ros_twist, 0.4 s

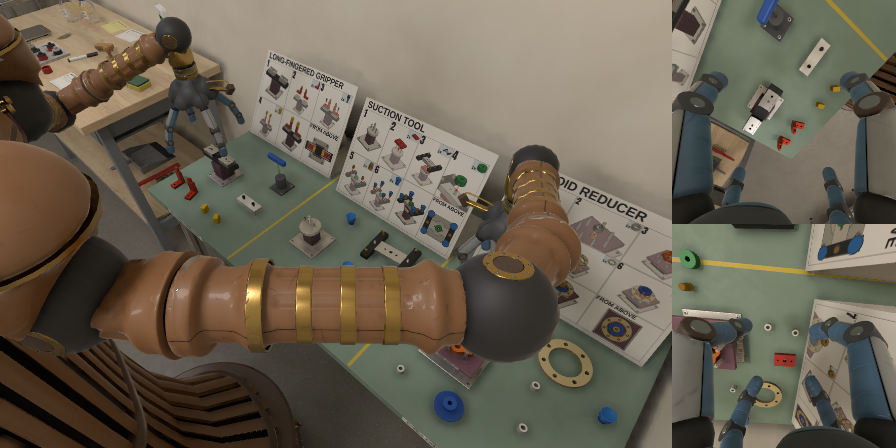R 784 -347 123, -1 0 -100, 87 -50 -1, 114, tips 0 -72 179, 61 0 179, 0 62 179, -62 0 179. L 449 447 214, 0 0 -100, 0 -100 0, 195, tips 0 110 179, 110 0 179, 0 -110 179, -110 0 179. Base. Camera 184 -621 900, 37 57 -73, 81 -59 -6

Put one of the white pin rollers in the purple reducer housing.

right_twist: {linear: {x: 0.054, y: 0.022, z: -0.062}, angular: {x: 0.01, y: 0.00, z: -0.20}}
right_gripper: {position: 0.078}
right_thumb: {thumb_x: 0.000, thumb_y: 0.040, thumb_z: 0.000}
right_index: {index_x: -0.038, index_y: 0.000, index_z: 0.000}
right_middle: {middle_x: 0.000, middle_y: -0.039, middle_z: 0.000}
right_ring: {ring_x: 0.040, ring_y: 0.000, ring_z: 0.000}
left_twist: {linear: {x: 0.000, y: 0.001, z: -0.001}, angular: {x: 0.00, y: 0.00, z: 0.00}}
left_gripper: {position: 0.195}
left_thumb: {thumb_x: 0.000, thumb_y: 0.000, thumb_z: 0.000}
left_index: {index_x: 0.000, index_y: 0.000, index_z: 0.000}
left_middle: {middle_x: 0.000, middle_y: 0.000, middle_z: 0.000}
left_ring: {ring_x: 0.000, ring_y: 0.000, ring_z: 0.000}
cmd_vel: {linear: {x: 0.000, y: 0.000}, angular: {z: 0.000}}
